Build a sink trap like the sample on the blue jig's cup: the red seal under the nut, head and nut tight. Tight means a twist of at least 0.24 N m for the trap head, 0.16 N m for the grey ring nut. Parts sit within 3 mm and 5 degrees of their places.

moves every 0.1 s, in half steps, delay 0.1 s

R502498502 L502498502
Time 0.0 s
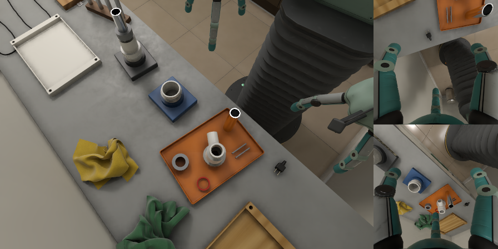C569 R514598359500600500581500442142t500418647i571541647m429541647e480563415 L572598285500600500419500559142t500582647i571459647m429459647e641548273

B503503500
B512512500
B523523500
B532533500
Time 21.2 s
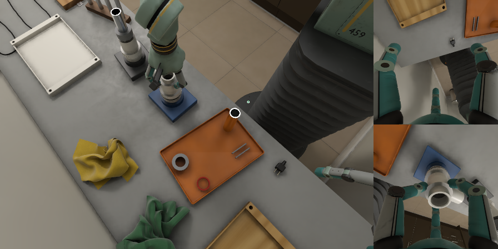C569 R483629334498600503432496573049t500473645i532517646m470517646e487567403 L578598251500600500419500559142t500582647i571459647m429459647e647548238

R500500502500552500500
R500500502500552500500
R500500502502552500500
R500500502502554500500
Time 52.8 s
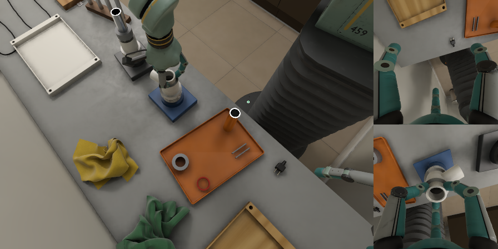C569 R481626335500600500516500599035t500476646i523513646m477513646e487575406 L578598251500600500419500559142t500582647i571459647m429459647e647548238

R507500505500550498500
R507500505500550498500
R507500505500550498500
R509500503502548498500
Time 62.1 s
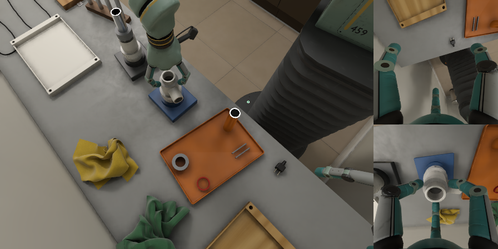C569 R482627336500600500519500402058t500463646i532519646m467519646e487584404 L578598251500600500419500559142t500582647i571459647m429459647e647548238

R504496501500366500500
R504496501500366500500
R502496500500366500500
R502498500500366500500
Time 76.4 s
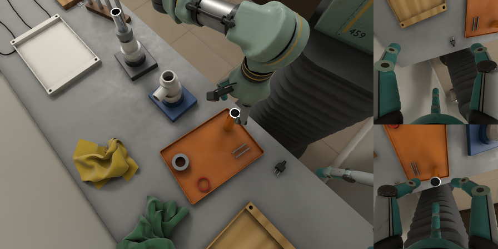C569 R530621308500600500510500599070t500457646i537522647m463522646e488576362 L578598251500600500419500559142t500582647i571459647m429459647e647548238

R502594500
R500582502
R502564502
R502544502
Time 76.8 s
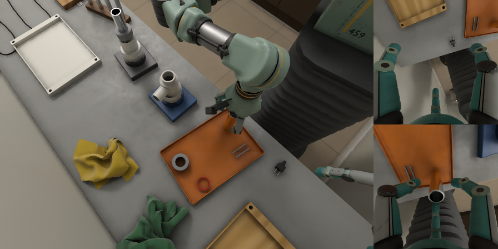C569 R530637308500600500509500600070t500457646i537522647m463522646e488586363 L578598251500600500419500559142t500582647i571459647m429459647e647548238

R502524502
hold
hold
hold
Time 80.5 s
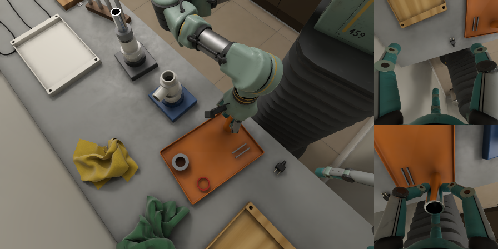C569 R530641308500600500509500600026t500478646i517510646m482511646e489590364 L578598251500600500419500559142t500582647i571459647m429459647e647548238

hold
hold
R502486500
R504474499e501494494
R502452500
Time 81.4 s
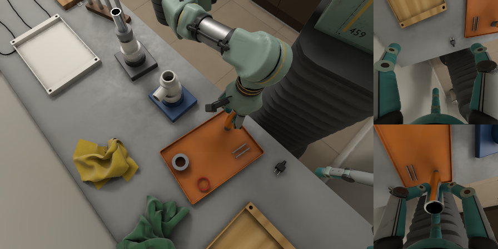C569 R530630308500600500509500600026t500478646i517510646m482511646e488585363 L578598251500600500419500559142t500582647i571459647m429459647e647548238

R479402518
R465408523500494498500
R456412528498494498500
R447416532500492498500
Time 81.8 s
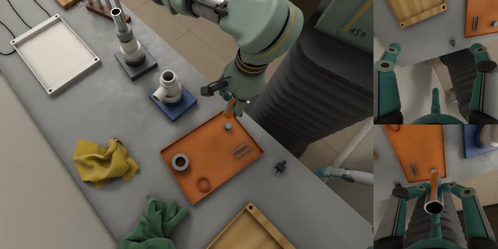C569 R526615310500600499507501600026t500478646i517510646m482511646e487574366 L578598251500600500419500559142t500582647i571459647m429459647e647548238

R443418535500492500500
R438422538500492500500
R434428540498492500500
R427444544498492500500
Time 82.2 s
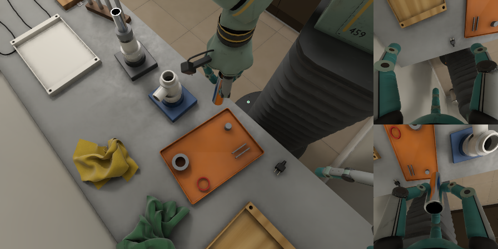C569 R516602316501600499503501600026t500478646i517510646m482511646e486565376 L578598251500600500419500559142t500582647i571459647m429459647e647548238

R421462549500492500500
R416482552500492500500
R414496552500492500500i483490491m517488490
R412504551500492502500
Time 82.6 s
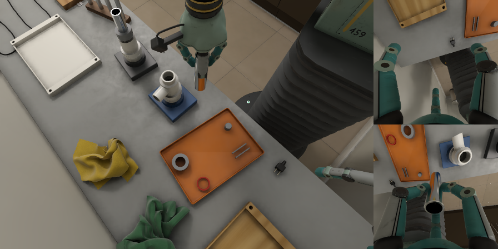C569 R503596324501600498498502600026t500478646i517510646m482511646e486560388 L578598251500600500419500559142t500582647i571459647m429459647e647548238

R411506549500492502500
R419506545500494502500
R428504541500494500500
R445502534
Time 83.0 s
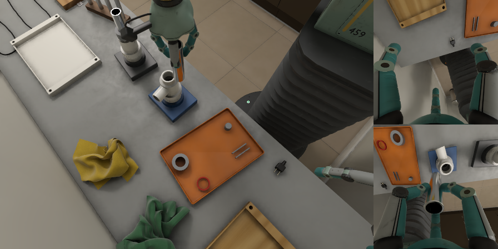C569 R488598332501600498494502600026t500478646i517510646m481510646e487561399 L578598251500600500419500559142t500582647i571459647m429459647e647548238

R462498525
R480498516498498502500
R493496507
hold
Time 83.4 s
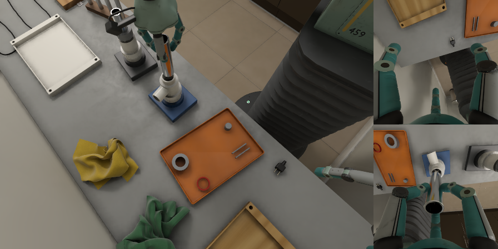C569 R482598336501600498492502600026t500478646i517510646m481510646e488562404 L578598251500600500419500559142t500582647i571459647m429459647e647548238

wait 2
Rt500515493i484490491m518489490
R502498500
R500500500
R500504500
R500508500502500498500
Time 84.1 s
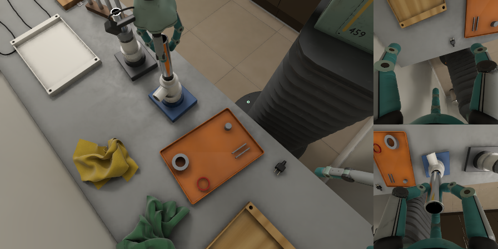C569 R481598336501600498492502600026t500478646i517509646m481510646e488562404 L578598251500600500419500559142t500582647i571459647m429459647e647548238

R500510502
R500512500
hold
R502506502
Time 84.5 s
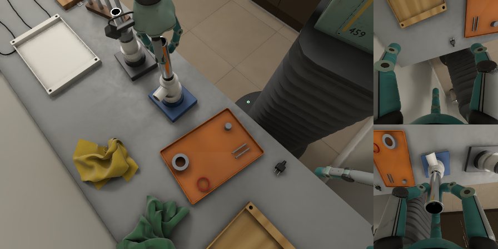C569 R481601336502600498492502600026t500478646i517509646m481510646e488563404 L578598251500600500419500559142t500582647i571459647m429459647e647548238

R502504502
R502504502
R502504502
R502506502
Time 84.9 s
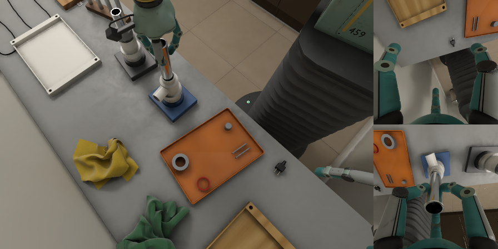C569 R481602336502600498492502600026t500478646i517509646m481510646e488563404 L578598251500600500419500559142t500582647i571459647m429459647e647548238

R502506502
R502506500
R502504500i485490492
R502506500
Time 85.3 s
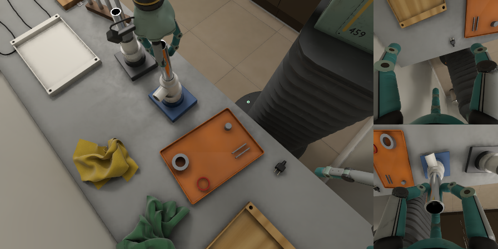C569 R480604336502600498492502600026t500478646i517509646m481510646e488564405 L578598251500600500419500559142t500582647i571459647m429459647e647548238

R504508501
R504510501
R504510501
R504510501
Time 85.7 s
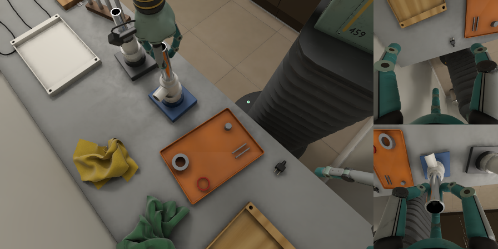C569 R480605336502600498492502600026t500478646i517509646m482511646e488565405 L578598251500600500419500559142t500582647i571459647m429459647e647548238

R504512501
R504512501
R502512502
R502512502
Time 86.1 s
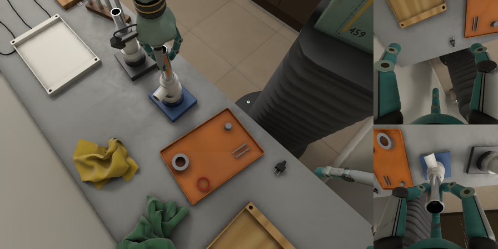C569 R481608336502600498492502600026t500478646i517509646m482511646e487566405 L578598251500600500419500559142t500582647i571459647m429459647e647548238

R502512502
R502512502
R502510502
R502510500
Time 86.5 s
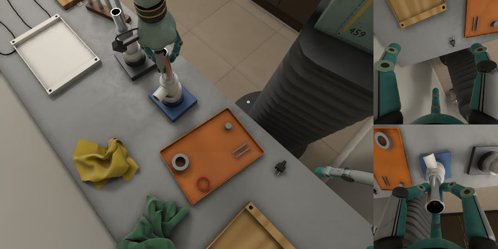C569 R480610336502600498492502600026t500478646i517509646m482511646e487567406 L578598251500600500419500559142t500582647i571459647m429459647e647548238

R504512499
R504512499i484490491m516488490
R502512500
R502510502
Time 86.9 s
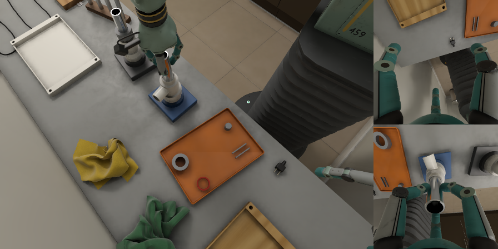C569 R481613336502600498492502600026t500478646i517509646m482510646e487568406 L578598251500600500419500559142t500582647i571459647m429459647e647548238

R502512502
R502512502
R502512502
R502510502
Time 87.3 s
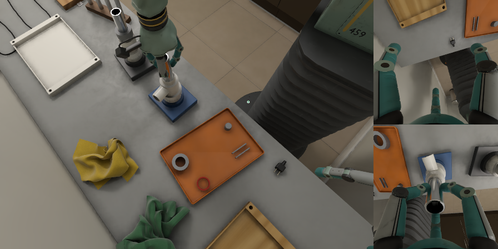C569 R481615336502600498492502600026t500478646i517509646m482510646e487569406 L578598251500600500419500559142t500582647i571459647m429459647e647548238

R502508502
R502508500
R502506500
R502496502
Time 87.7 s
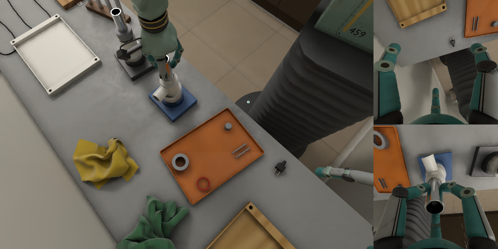C569 R481616336502600498492502600025t500478646i517509646m481510645e487570406 L578598251500600500419500559142t500582647i571459647m429459647e647548238

hold
hold
hold
hold
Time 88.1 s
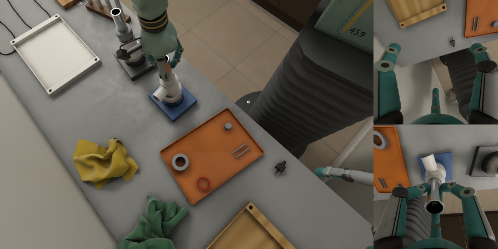C569 R481616336502600498492502600025t500478646i517509646m481510645e487570406 L578598251500600500419500559142t500582647i571459647m429459647e647548238

hold
R502498500
R502500500
R502504500
R502506502
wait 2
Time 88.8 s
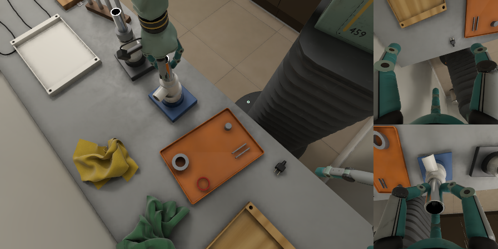C569 R481616336502600498492502600025t500478646i517509646m481510645e487570406 L578598251500600500419500559142t500582647i571459647m429459647e647548238

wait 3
R502506502
hold
hold
Rt499515493i486490493m517489492
R500504502
hold
hold
Rt499515493m516489492
Rt499511495i490493495m513491494
Rt499493504i506503504m496501504
Rt500466507i525514506m476514506
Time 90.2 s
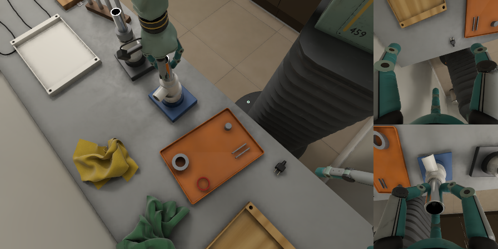C569 R481617336502600498492502600026t500478646i517509646m481510646e487570406 L578598251500600500419500559142t500582647i571459647m429459647e647548238

Rt500451504i542525504m460524504
Rt500453497i544527498m461524500
R506496501t500472494i532520494m471518495
Rt500487496m483510495
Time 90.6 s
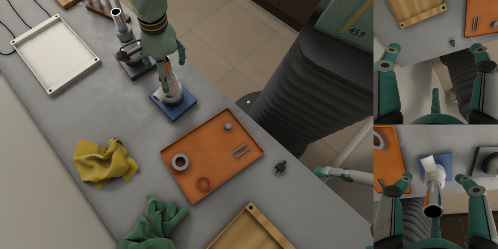C569 R480618336502600498492502600112t500431651i554531652m446531652e487571406 L578598251500600500419500559142t500582647i571459647m429459647e647548238

Rt500495498
Rt500497499i503501499
Rt500499499i500499500
R502490500t500514500i492495500m507496499
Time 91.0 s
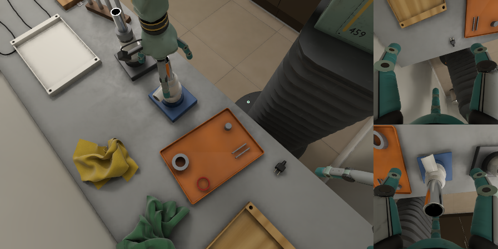C569 R481618336502600498492502600142t500418647i570541647m430540647e487571406 L578598251500600500419500559142t500582647i571459647m429459647e647548238

R502480500500498500500t500513500i490494500m510494499
R502460502500494500500t500511499i491495499m509495499
R502442502500490500500t500506499i491495499m509495499
R503422504500488500500t500505500i490494500m510494500
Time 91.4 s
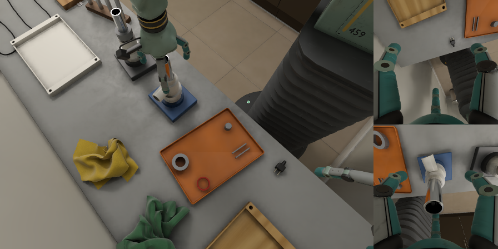C569 R480615336502600498491502600123t500431647i561535647m439535647e487570406 L578598251500600500419500559142t500582647i571459647m429459647e647548238

R505408503500484502500t500505500i489494500m510494500
R509404492500480502500t500505500i489494500m511494500
R516406475500474502500t500507500i490494500m511494500
R523428449500470500500t500508500i490494499m511494500
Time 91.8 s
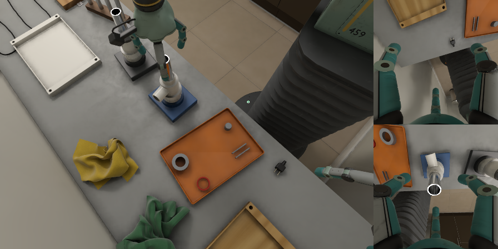C569 R480602336502600498483502598100t500438647i548528647m451528647e488563404 L578598251500600500419500559142t500582647i571459647m429459647e647548238

R531454425500466500500t500509500i490494495m510494495
R537480410500464500500t500509500i490494492m510494492
R539494401500462502500t500508500i494497494m506497494
R539508403500460502500t500511496i495497494m504497494
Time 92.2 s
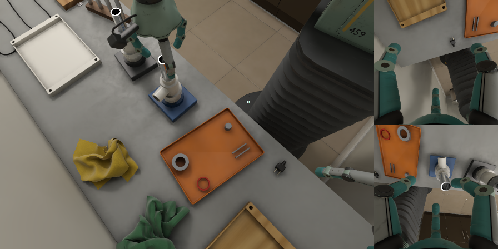C569 R484593326502600499465502594072t500449647i535520642m465520642e487557393 L578598251500600500419500559142t500582647i571459647m429459647e647548238

R540522407500458502500t500512492i497498495m503498495
R538538416500456500500t500510491
R534550421500456500500
R533558423498456500500t500503496
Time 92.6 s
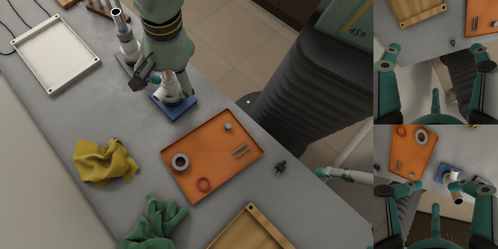C569 R490596310501600500444501583054t500463639i530517635m470517635e488556379 L578598251500600500419500559142t500582647i571459647m429459647e647548238

R533562423498456500500t500502500i498499499m502499499
R533564423498456500500t500503502i493496498m507496498
R533562423498458500500t500500499i500500501m500500501
R533564423498458502500i502501501m498501501
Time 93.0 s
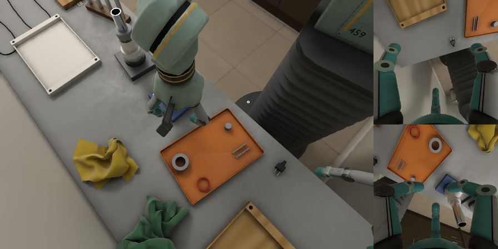C569 R495607297502600500425501567049t500466637i527516634m473516634e489560367 L578598251500600500419500559142t500582647i571459647m429459647e647548238

R531564423498456502500
R529566424500456502500
R529564424500456500500
R531562423498456500500
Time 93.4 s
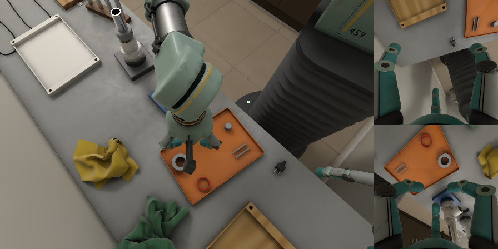C569 R499618284501600501411500546051t500466635i529517635m471517635e491564354 L578598251500600500419500559142t500582647i571459647m429459647e647548238

R533562423498456500500
R533564425498456500500
R532566427498458500500
R527572438498462502500
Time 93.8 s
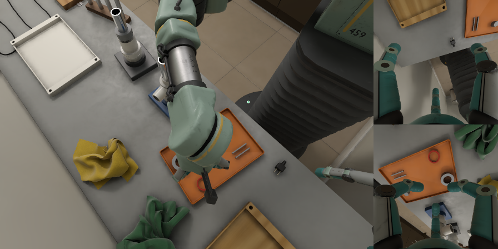C569 R503627273501600501403501526052t500466635i529517635m471517635e497569342 L578598251500600500419500559142t500582647i571459647m429459647e647548238

R520580454498466502500
R515586471498472502500
R511584482498478500500e520562476
R510572490498484500500
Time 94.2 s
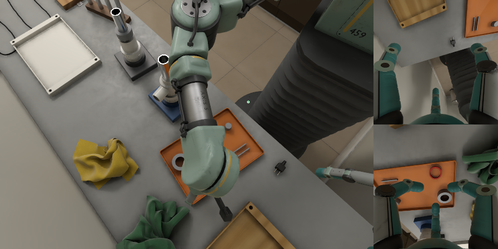C569 R507639263500600501400500505052t500466635i529517635m471517635e502577333 L578598250500600500419500559142t500582647i571459647m429459647e647548238

R508554497498488500500
R506532499498492500500
hold
hold
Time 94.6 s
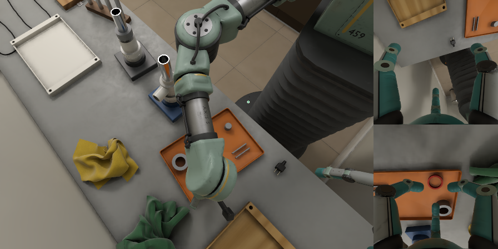C569 R508652261500600500400500495052t500466635i529517635m471517635e504584331 L578598251500600500419500559142t500582647i571459647m429459647e647548238

hold
Rt500501499i499500499m500500499
R500502502t500502499m501499500
R501506504t500506498i494497498m506497498
R501510504t500502499i498499499m503499499
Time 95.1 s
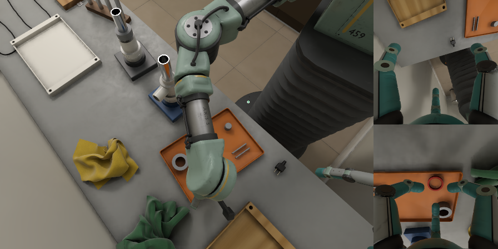C569 R509653260500600500400500494050t500467634i528516634m471516635e504584331 L578598251500600500419500559142t500582647i571459647m429459647e647548238

R503512504t500504498i493496497m507496497
R503512504t500498500i502501499m498501499
R503512504
R503512504t500497500
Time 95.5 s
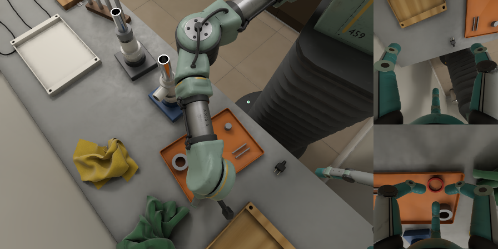C569 R509655261500600500400500494042t500470633i525514632m475514633e504586331 L578598251500600500419500559142t500582647i571459647m429459647e647548238

R501512504
R501512504
R500512502
R500512502
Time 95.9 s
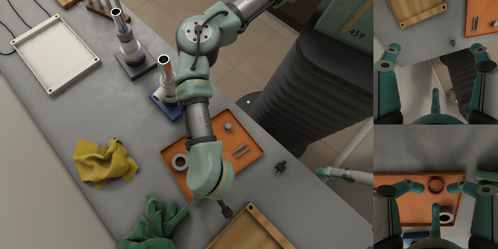C569 R509658261500600500400500494048t500468633i527516632m473516633e504587331 L578598251500600500419500559142t500582647i571459647m429459647e647548238

R502512502
R503510504
R503508504
R502506502
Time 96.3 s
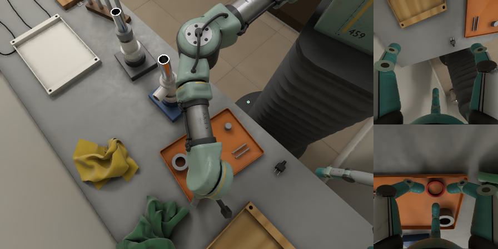C569 R508660261500600500400500494048t500468633i528516632m472516633e504589331 L578598251500600500419500559142t500582647i571459647m429459647e647548238

R502504502
R502504502
hold
R500502502
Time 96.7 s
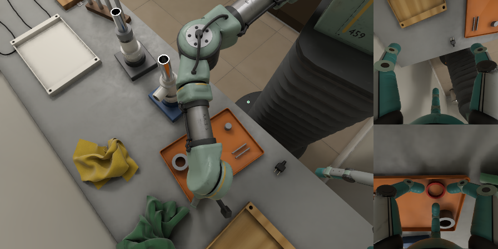C569 R509661261500600500400500494048t500468633i528516632m472516633e504589331 L578598251500600500419500559142t500582647i571459647m429459647e647548238

R500502502
R502504502
R502504502
R502504502
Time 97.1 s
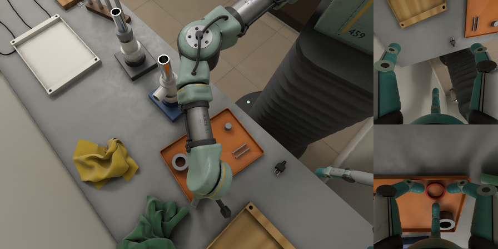C569 R509662261500600500400500494048t500468633i528516632m472516633e505590331 L578598251500600500419500559142t500582647i571459647m429459647e647548238

hold
R503502504
R503502504
R503504504
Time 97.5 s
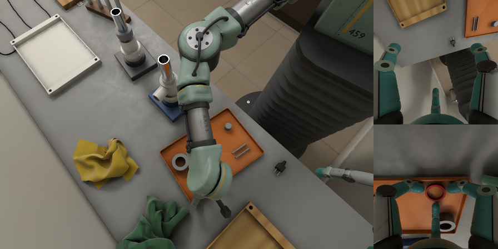C569 R509663261500600500400500494048t500468633i528516632m472516633e505591331 L578598251500600500419500559142t500582647i571459647m429459647e647548238

R500504502
R500506502
R502496502t500501500
hold
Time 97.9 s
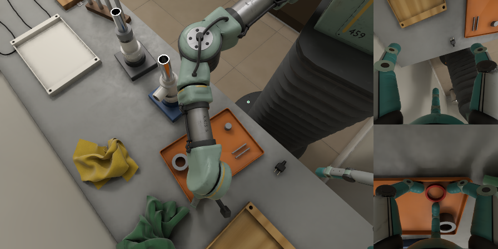C569 R509664261501600500400501494048t500467632i528516632m472516633e505591331 L578598251500600500419500559142t500582647i571459647m429459647e647548238

hold
hold
hold
R501498504t500500501
Rt500503500i497498500m503498500
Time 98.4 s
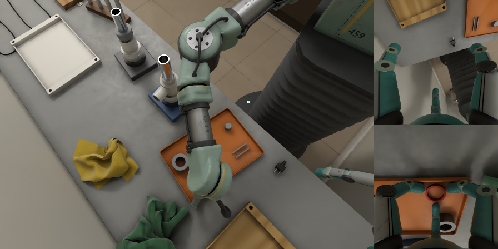C569 R509663261500600500400500494047t500468633i528516632m472516633e505591331 L578598251500600500419500559142t500582647i571459647m429459647e647548238

Rt500504500i496498500m504498500
Rm505497500
Rt500504500i496498500m505497500
Rt500506500i496498500m505497500
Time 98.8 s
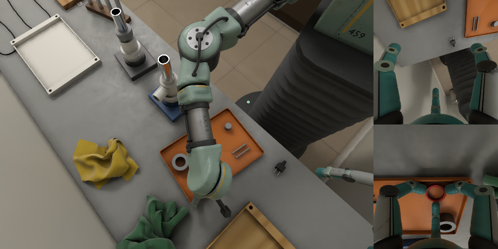C569 R509663261500600500400500494039t500472633i524514632m477514633e505591331 L578598251500600500419500559142t500582647i571459647m429459647e647548238

Ri496497500m505497500
Rt500501499i498499499m502499498
Rt500502497i496497497m505497496
hold
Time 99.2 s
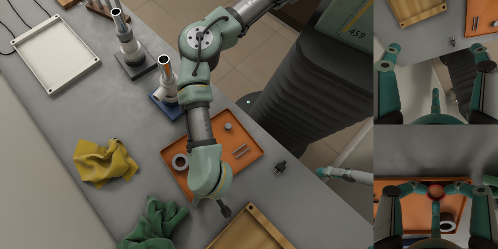C569 R509663261500600500400500494035t500474634i523513633m479513633e505591331 L579598251500600500419500559142t500582647i571459647m429459647e647548238

Rt500502498i497498498m504498498
Rt500503499
Ri496498499
R502500502i496498498
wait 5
R502498502
hold
hold
R500494502
R500488502
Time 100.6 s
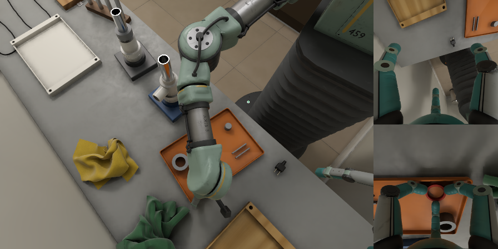C569 R509663261500600500400500494035t500474632i523513632m479512632e505591331 L578598251500600500419500559142t500582647i571459647m429459647e647548238

R500482502
R502476502t500502499i497498499m503499499
R503472504
R503470504
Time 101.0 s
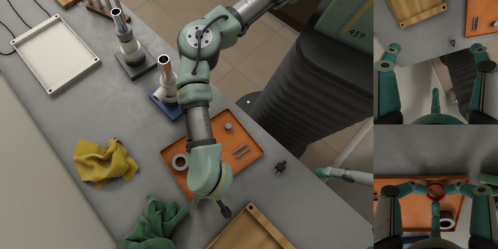C569 R509661261500600500400500494035t500474632i523513632m479512632e505590331 L578598251500600500419500559142t500582647i571459647m429459647e647548238

R501472504
R501474504
R501474504
R501474504
